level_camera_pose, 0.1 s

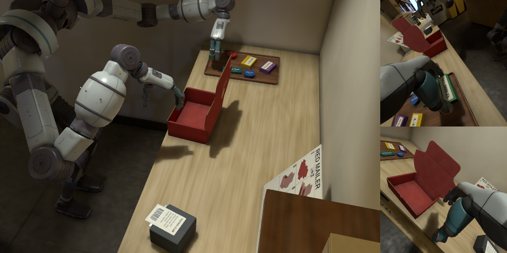R -89 949 1173, 0 100 0, 100 0 3, 101, tips 22 -2 154, 30 118 155, 6 119 155. L 153 1089 1779, 0 100 0, 17 0 98, 85, tips 21 -3 154, 30 -108 155, 6 -109 155. Base. Camera 1979, 1 67 74, 100 -2 0
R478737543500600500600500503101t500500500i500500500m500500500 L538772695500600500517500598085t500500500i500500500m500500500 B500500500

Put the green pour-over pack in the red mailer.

L537765690500600500512500599070t501487501i500509500m500503500
